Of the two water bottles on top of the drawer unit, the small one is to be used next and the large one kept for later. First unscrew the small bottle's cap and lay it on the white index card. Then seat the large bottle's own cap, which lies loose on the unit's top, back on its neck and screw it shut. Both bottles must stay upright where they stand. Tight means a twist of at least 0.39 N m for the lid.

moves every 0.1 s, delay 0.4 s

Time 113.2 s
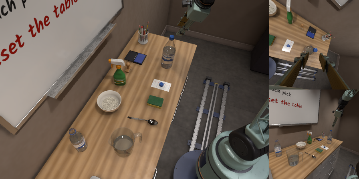C553 R563663481482589542518461590050e622544345

done
